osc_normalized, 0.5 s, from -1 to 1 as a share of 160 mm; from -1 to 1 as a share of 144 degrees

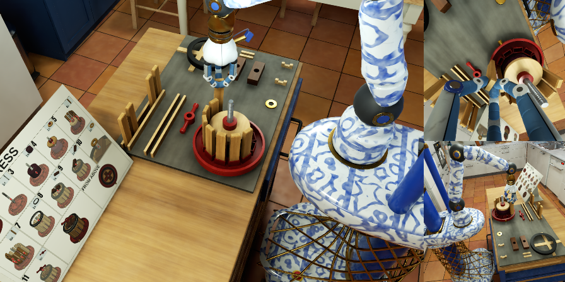R 461 13 199, 0 2 -100, -43 90 2, 4, tips 0 -20 145, 5 2 146, -5 2 146. Base. Camera 205 748 938, 22 -58 -79, -94 -35 0

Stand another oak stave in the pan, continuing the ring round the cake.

[-0.131, 0.085, -0.016, 0.000, 0.000, 0.026, 0.67, 0.000, 0.000, 0.000, 0.000, 0.000, 0.000, 0.000, 0.000, 0.000, 0.000, 0.000, 0.000]
